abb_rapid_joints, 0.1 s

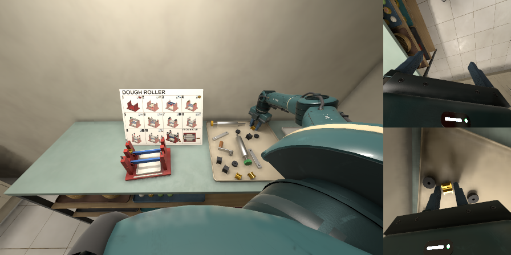R joints 62 67 -87 36 -78 68 59, 398 -676 24, 0 0 -100, -100 3 0, 31. L joints 95 102 -82 129 -83 100 -123, 275 419 253, 0 0 -100, -50 87 0, 110. Torso joints 451. Base. Head -31 43. Camera 100 -43 564, 62 -38 -69, -52 -86 0
T_ROB_R: MoveAbsJ [62.1,66.9,-87.2,36.5,-77.6,67.7,58.6], vmax, fine, tool0;
T_ROB_R: g_MoveTo 31.5;
T_ROB_L: MoveAbsJ [95.0,102.5,-82.4,128.9,-82.9,100.2,-122.9], vmax, fine, tool0;
T_ROB_L: g_MoveTo 110.0;
Set_torso [451.0];
Set_base [0.0,0.0,0.0];
Set_head [-31.1,43.3];

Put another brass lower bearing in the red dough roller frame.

T_ROB_R: MoveAbsJ [61.3,66.2,-87.1,35.6,-77.2,67.0,58.3], vmax, fine, tool0;
Set_base [-0.1,-0.1,0.0];
